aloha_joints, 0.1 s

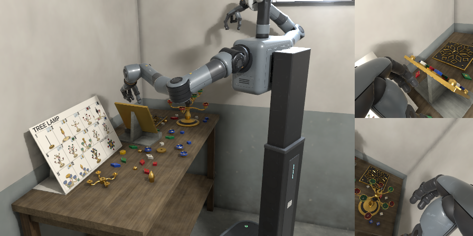R joints 26 94 28 128 104 -97 40, 422 -290 643, 0 1 -100, 99 16 1, 58, tips 17 10 123, 27 84 124, 6 84 124, -13 40 66. L joints 9 72 -7 106 78 -56 23, 576 374 306, -3 -33 -94, -100 5 1, 52, tips 17 -13 124, 27 -81 125, 6 -81 125, -13 -41 66. Torso joints 829. Base. Camera -783 1437 810, 66 -67 -34, -72 -69 -2
[0.150, 1.250, -0.131, 1.859, 1.358, -0.974, 0.410, 0.54, 0.017, -0.013, 0.124, 0.027, -0.081, 0.125, 0.006, -0.081, 0.125, -0.013, -0.041, 0.066, 0.446, 1.640, 0.480, 2.227, 1.818, -1.696, 0.701, 0.60, 0.017, 0.010, 0.123, 0.027, 0.084, 0.124, 0.006, 0.084, 0.124, -0.013, 0.040, 0.066, 0.829, 0.000, 0.000, 0.000]

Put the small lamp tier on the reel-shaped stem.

[0.005, 1.274, -0.060, 1.850, 1.351, -0.917, 0.374, 0.54, 0.017, -0.012, 0.124, 0.026, -0.081, 0.125, 0.006, -0.081, 0.125, -0.013, -0.041, 0.066, 0.447, 1.641, 0.479, 2.228, 1.819, -1.695, 0.702, 0.60, 0.017, 0.010, 0.123, 0.027, 0.083, 0.124, 0.006, 0.084, 0.124, -0.013, 0.040, 0.066, 0.829, 0.000, 0.000, 0.000]
